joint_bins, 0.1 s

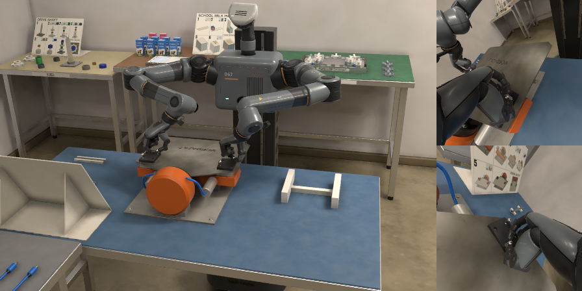R joints 63 72 -68 127 57 -108 130, 527 -261 123, -1 -1 -100, 42 -91 1, 4, tips 15 31 107, 25 57 109, 6 45 64, -14 43 56. L joints 81 55 -73 95 128 -72 -69, 526 53 121, 1 0 -100, 49 87 0, 3, tips 16 -32 108, 25 -58 109, 6 -45 63, -14 -43 56. Torso joints 586. Base. Camera 2228 513 990, -87 -26 -41, -28 96 -3

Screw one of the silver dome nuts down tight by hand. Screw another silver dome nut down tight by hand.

124 138 128 134 120 147 104 17 128 127 128 128 129 128 128 128 128 128 128 128 131 139 120 146 112 154 171 20 128 129 128 128 126 128 128 128 128 128 128 128 128 128 128 128
